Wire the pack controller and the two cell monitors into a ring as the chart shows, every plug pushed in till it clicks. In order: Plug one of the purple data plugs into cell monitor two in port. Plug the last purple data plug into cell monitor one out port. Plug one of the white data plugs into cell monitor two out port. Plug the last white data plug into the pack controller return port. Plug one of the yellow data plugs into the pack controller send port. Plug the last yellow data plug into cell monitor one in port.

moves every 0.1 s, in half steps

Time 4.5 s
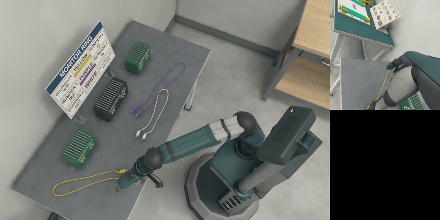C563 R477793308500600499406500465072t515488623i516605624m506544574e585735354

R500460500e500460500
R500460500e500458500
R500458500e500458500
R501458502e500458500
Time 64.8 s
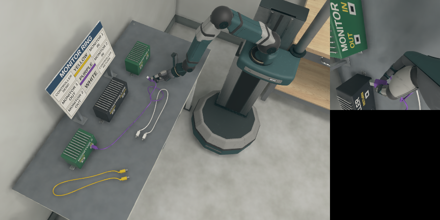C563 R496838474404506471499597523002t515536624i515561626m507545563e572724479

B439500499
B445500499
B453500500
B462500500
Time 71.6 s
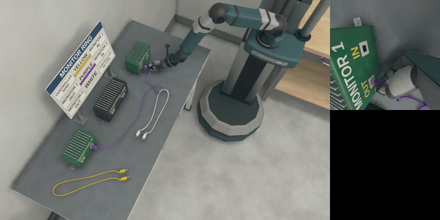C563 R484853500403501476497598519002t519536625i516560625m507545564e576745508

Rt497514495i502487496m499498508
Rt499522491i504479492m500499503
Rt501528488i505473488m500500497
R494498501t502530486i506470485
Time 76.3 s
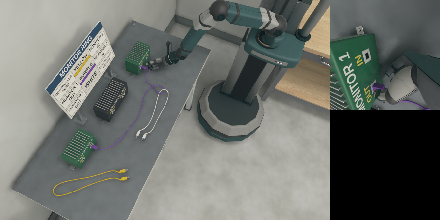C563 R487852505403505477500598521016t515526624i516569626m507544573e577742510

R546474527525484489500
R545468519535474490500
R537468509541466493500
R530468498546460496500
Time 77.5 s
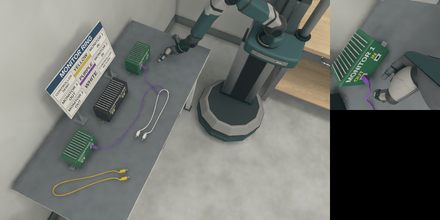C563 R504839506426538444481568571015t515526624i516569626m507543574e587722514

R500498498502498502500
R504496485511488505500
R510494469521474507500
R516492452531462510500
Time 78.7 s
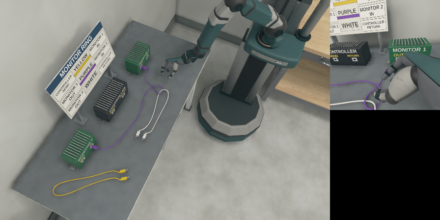C563 R515837477461568438416501554015t515526624i516569626m507543574e589720502

R505500489
hold
R502500498500500500500
hold
hold
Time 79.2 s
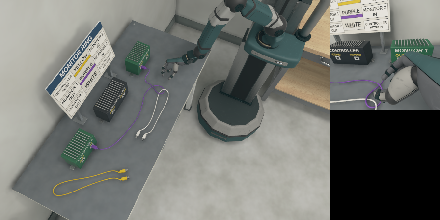C563 R515837476461568438415500553015t515526624i516569626m507543574e589720501

B506500500
B517500500
B529500501
B539500502
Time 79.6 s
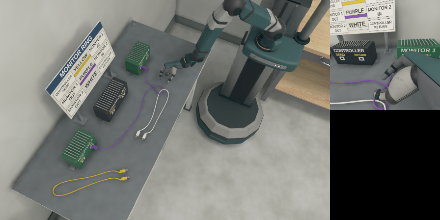C563 R512837468461568438415500553015t515526624i516569626m507543574e587720495

B548500502
B556500502
B561500502
B564500502
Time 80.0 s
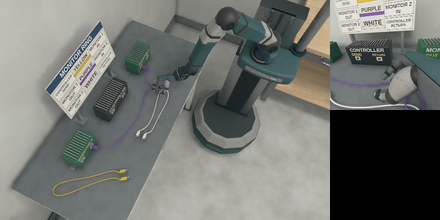C563 R502837444462568438415500552015t515526624i516569626m507543574e577720473

B565500502
B563500502
B558500502
B552500502
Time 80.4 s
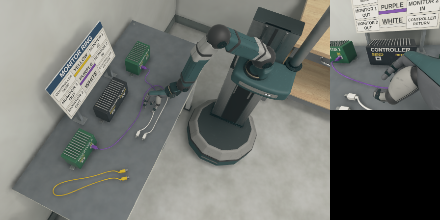C563 R491837419462568438415500552015t515526624i516569626m507543574e566720448

B544500502
B535500502
B524500501
B511500500
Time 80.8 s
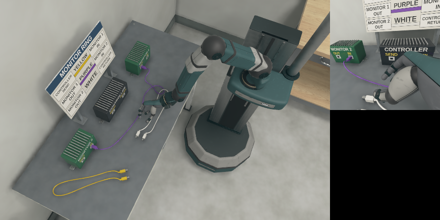C563 R485837406462568437414500552015t515526624i516569626m507543574e559720433

hold
hold
R500500500
hold
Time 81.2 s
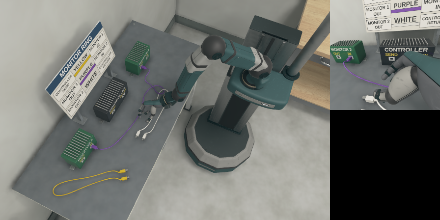C563 R485837406462568437414500552015t515526624i516569626m507543574e559720433

hold
hold
R491518491500498500500
R482538482
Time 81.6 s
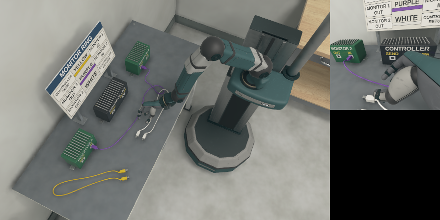C563 R484840405463568437414500551015t515526624i516569626m507543574e558722432

R477550476500496500500
R475554475500496500500
R473556473500496500500
R475554475
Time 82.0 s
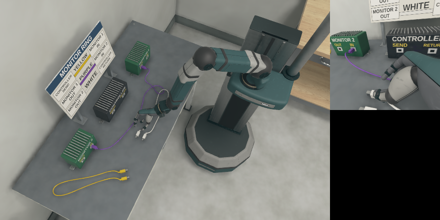C563 R479852399465568436413500549015t515526624i516569626m507543574e552733429

R482546484500498500500
R491538491
R496532496
R498526500500500502500
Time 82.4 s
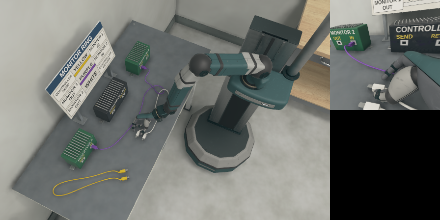C563 R477860397465568436412500548015t515526624i516569626m507543574e549742427

R500516502
R500504502
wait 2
Rt499505500i500494500
hold
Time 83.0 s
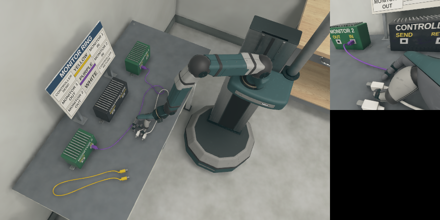C563 R477861397465568436412500548015t516526625i516568626m507543574e548744427

Ri500493500
Rt499505500i500493500
Rt499505500i500493500
Rt499505499i500492499
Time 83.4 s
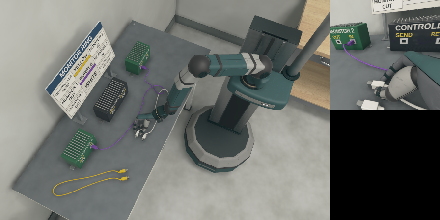C563 R477861397465568436412500548007t516530625i516562626m507543574e548744427

Rt499506500i501491499
Rt500502499i501495499
Rt500507498i502491497
Rt500513495i502486494m500500497
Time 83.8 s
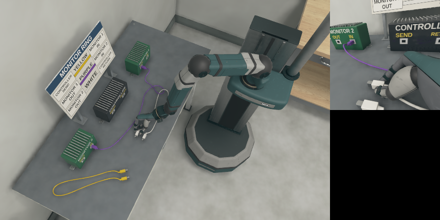C563 R477861397465568436412500548003t516532625i516558627m507543574e548744427

Rt501517494i503483493
Rm500500497
Rt500512496i502488496m500500497
Rt499507498i500492497m500500497
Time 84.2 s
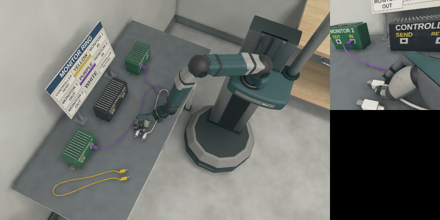C563 R477861397465568436412500548002t516533624i517556626m507543571e548744427

Rm500500497
Rt500508498m500500497
Ri501492498m500500497
R500490500
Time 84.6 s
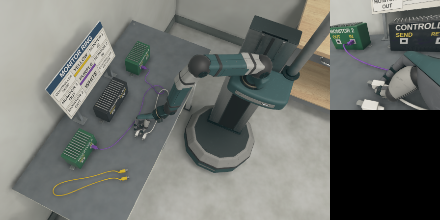C563 R477861397465568436412500548003t516533624i516557626m507544566e548744427

R500470500m500501498
R498448500496502498500
R498438502489508495500
R492436505477516492500
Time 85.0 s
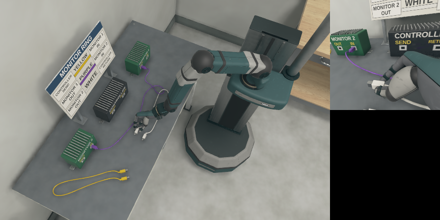C563 R476851398464566434414503550003t516533624i516557626m507545565e551736428

R487438509462528486500
R485448514450538483500
R484462516446540482500t501509498i502491497m500500499
R484478516448540482500t501511497i502489496
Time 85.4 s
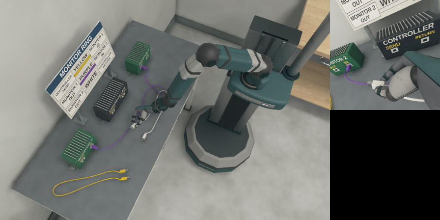C563 R474840399454549426428528563003t516533624i516557626m507545565e555728430

R483494514448540482500t501512496i502487495m500500498
R485504514446542482500t501514496i502486495
R483506514446542484500t501515495i502485494
R483504514446542484500t502517495i503484494
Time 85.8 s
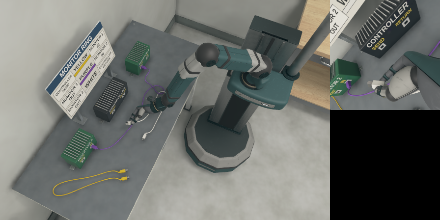C563 R469838402434524429458566562003t516533624i516557626m507545563e554729430

R485504512446542482500
R485504510448542482500
R485502510450540483500
R487502507456536485500
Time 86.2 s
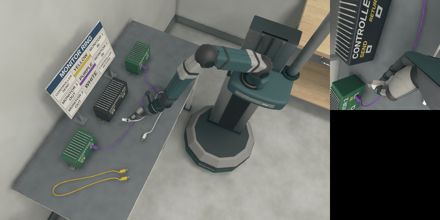C563 R465838405416509446484591539002t516534624i517557626m507545563e554730430

R489500505466528488500
R492500505477518492500t502513496i502485495
R496500502490508497500t501509497i501490496
R498500500498502498500t501507498i500491497
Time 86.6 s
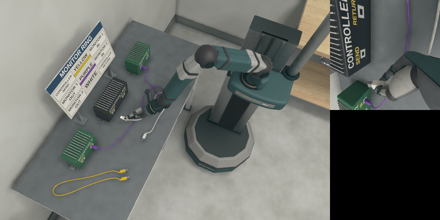C563 R463838407409505458495597523002t516533624i516557626m507545563e553731429

Ri501491497
Rm500500501
hold
hold
